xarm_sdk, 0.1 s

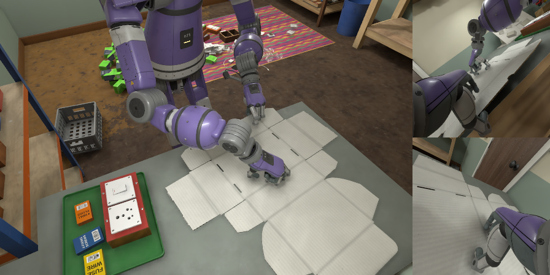R 540 -29 -1, 1 0 -100, 66 75 0, 29, tips 16 17 107, 16 78 108, 6 44 74, -10 40 66. L 336 82 15, 33 -14 -93, -85 37 -36, 31, tips 16 -15 108, 16 -78 108, 6 -44 74, -10 -41 66. Base. Camera 820 -409 677, -58 35 -74, 54 84 -3
right.set_servo_cartesian([539.9, -29.1, -0.6, 179.8, 0.2, 138.6])
right.set_gripper_position(257)
right.move_thumb(16.1, 16.9, 106.7)
right.move_index(15.8, 78.2, 108.0)
right.move_middle(6.2, 43.6, 74.2)
right.move_ring(-10.1, 40.4, 66.1)
left.set_servo_cartesian([335.9, 81.9, 15.0, -158.7, 0.2, -113.6])
left.set_gripper_position(271)
left.move_thumb(16.2, -15.2, 107.5)
left.move_index(16.0, -77.8, 107.7)
left.move_middle(6.2, -43.8, 74.3)
left.move_ring(-10.1, -40.5, 66.2)
base.move(0.0, 0.0, 0.0)

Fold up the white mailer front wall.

right.set_servo_cartesian([537.8, -29.8, -14.0, 180.1, -0.1, 138.8])
right.set_gripper_position(280)
right.move_thumb(15.9, 15.5, 107.6)
right.move_index(15.1, 80.6, 109.3)
right.move_middle(6.2, 42.8, 74.3)
right.move_ring(-10.1, 40.4, 66.5)
left.set_servo_cartesian([338.1, 82.2, 16.0, -158.8, 0.2, -113.6])
left.set_gripper_position(260)
left.move_thumb(15.4, -16.2, 107.0)
left.move_index(15.5, -77.0, 108.5)
left.move_middle(6.2, -43.7, 74.9)
left.move_ring(-10.1, -40.5, 66.1)
